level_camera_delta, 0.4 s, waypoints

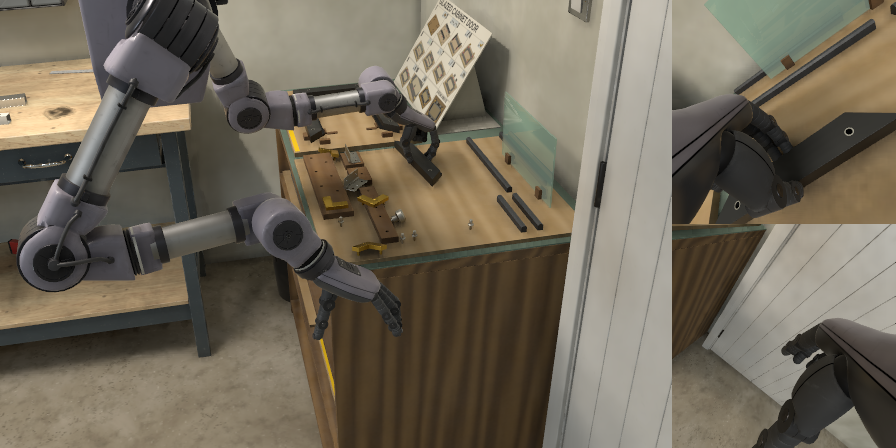R 0 750 955, 1 100 -10, 97 2 23, 96, tips 15 -12 123, 26 105 124, 5 106 125, -16 106 122, -40 102 103. L 173 811 1694, 0 100 0, -95 0 -31, 30, tips 15 -24 124, 22 -68 125, 5 -68 125, -11 -40 62, -27 -38 56. Base. Camera 843, -2 51 86, 100 4 0

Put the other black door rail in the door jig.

R500500500500500500500 L500482500500500500485t504461483i498521493m500521491r500499496l500499497 B500500500
